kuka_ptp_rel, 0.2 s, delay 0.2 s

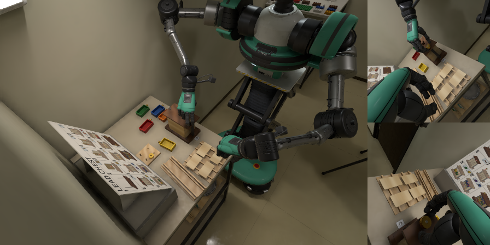R joints 108 61 -125 125 -128 39 -130, 433 -137 942, 1 0 -100, 84 54 1, 37, tips 15 21 124, 24 73 125, 6 73 126, -10 40 66, -22 39 59. L joints 59 30 -36 78 85 -96 -69, 527 135 1019, 9 -1 -100, 21 98 0, 13, tips 15 -33 124, 24 -61 125, 7 -61 125, -10 -40 66, -21 -39 60. Torso joints 314. Base. Camera 862 297 1672, -41 -48 -78, -67 74 -9

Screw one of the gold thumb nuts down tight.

R: PTP_REL {A1 -0.19, A2 0.06, A3 -0.03, A4 0.02, A5 -0.29, A6 -0.06, A7 0.12}
R: GRIP(36.3)
